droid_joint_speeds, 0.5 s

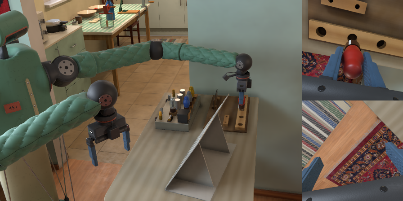R joints 89 17 -70 89 -92 110 -109, 797 67 330, 0 0 -100, 0 100 0, 110. L joints 32 88 -33 73 88 -89 19, 594 964 125, 0 0 -100, -57 82 0, 33. Torso joints 580. Base. Camera 1647 -378 972, -73 53 -44, 62 78 -8

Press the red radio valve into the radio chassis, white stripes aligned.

[0.00, 0.00, 0.00, 0.00, 0.00, 0.00, 0.00, 0.00, 0.01, 0.00, 0.01, 0.00, 0.00, -0.02, 0.00, 0.79, 0.000, 0.000, 0.000, 0.000]
